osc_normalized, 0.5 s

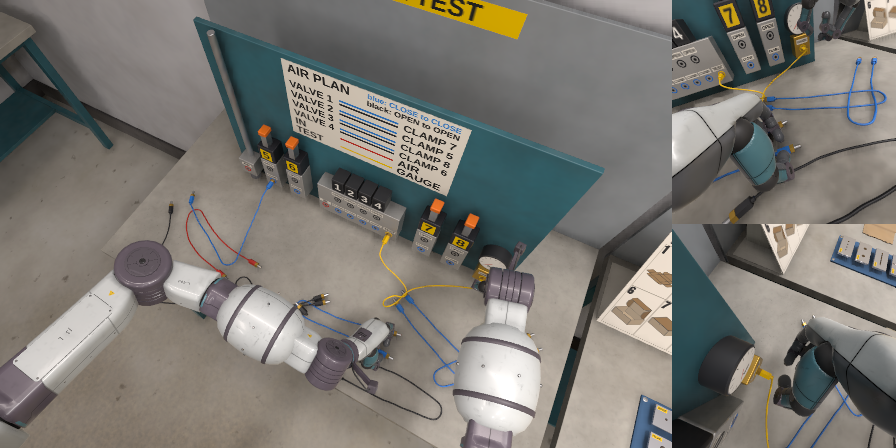R 942 -479 905, 25 49 -83, 2 -87 -50, 9, tips 24 37 133, 26 79 136, 9 55 93. L 712 -312 805, 3 -30 -95, -100 -3 -2, 8, tips 25 -38 134, 26 -78 135, 9 -54 93. Base. Camera 468 -347 1949, 40 25 -88, 49 -87 -3

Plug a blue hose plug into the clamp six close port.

[0.000, 0.000, 0.000, 0.000, 0.000, 0.000, 0.85, 0.000, 0.000, 0.000, 0.000, 0.000, 0.000, 0.000, 0.000, 0.000, -0.002, -0.001, -0.030, 0.000, 0.000, 0.000, 0.86, 0.000, 0.000, 0.000, 0.000, 0.000, 0.000, 0.000, 0.000, 0.000, 0.000, 0.000, 0.000]
